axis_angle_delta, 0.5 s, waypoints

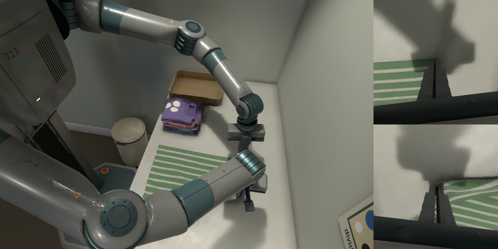R 741 -59 34, 9 19 -98, -100 1 -9, 5. L 742 97 32, 8 -10 -99, 99 9 7, 2. Base. Camera 623 -424 772, -14 66 -74, 98 19 -1

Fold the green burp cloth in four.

right position: 0.1 -1.4 0.2; rotation: -0.33 0.84 0.44 0.8; gripper: 0.6
left position: 0.0 0.0 0.0; rotation: 0.37 -0.36 0.86 0.1; gripper: 0.0
base: 0.0 0.0 -0.1
